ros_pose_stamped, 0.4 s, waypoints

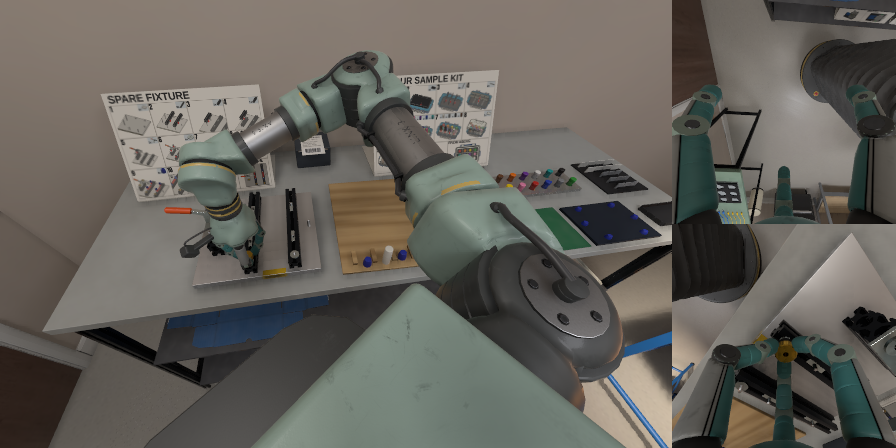R 456 -125 71, 0 0 -100, 93 -37 0, 18, tips 0 -15 145, 16 9 146, -14 9 146. L 307 333 323, 0 0 -100, 0 -100 0, 142, tips 0 82 147, 71 -41 147, -71 -41 147. Base. Head -43 49. Camera 82 -53 552, 48 -45 -75, -68 -74 0
right_pose: {position: {x: 0.4557, y: -0.1254, z: 0.0708}, orientation: {x: -0.828, y: -0.560, z: 0.000, w: 0.000}}
right_gripper: {position: 0.0177}
right_thumb: {thumb_x: 0.0000, thumb_y: -0.0151, thumb_z: 0.1451}
right_index: {index_x: 0.0163, index_y: 0.0093, index_z: 0.1457}
right_middle: {middle_x: -0.0142, middle_y: 0.0086, middle_z: 0.1456}
left_pose: {position: {x: 0.3065, y: 0.3329, z: 0.3234}, orientation: {x: 1.000, y: 0.001, z: 0.000, w: 0.001}}
left_gripper: {position: 0.1421}
left_thumb: {thumb_x: 0.0000, thumb_y: 0.0820, thumb_z: 0.1466}
left_index: {index_x: 0.0711, index_y: -0.0410, index_z: 0.1465}
left_middle: {middle_x: -0.0711, middle_y: -0.0410, middle_z: 0.1465}
base: {forward: 0.0000, left: 0.0000, turn_left: 0.000}
head: {pan: -0.744, tilt: 0.851}

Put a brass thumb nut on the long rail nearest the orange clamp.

right_pose: {position: {x: 0.4570, y: -0.1242, z: 0.0696}, orientation: {x: -0.992, y: -0.124, z: 0.001, w: 0.001}}
right_gripper: {position: 0.0028}
right_thumb: {thumb_x: 0.0000, thumb_y: 0.0065, thumb_z: 0.1322}
right_index: {index_x: -0.0141, index_y: -0.0080, index_z: 0.1234}
right_middle: {middle_x: 0.0146, middle_y: -0.0069, middle_z: 0.1246}
left_pose: {position: {x: 0.3069, y: 0.3334, z: 0.3232}, orientation: {x: 1.000, y: 0.001, z: 0.000, w: 0.001}}
base: {forward: 0.0000, left: 0.0001, turn_left: 0.000}
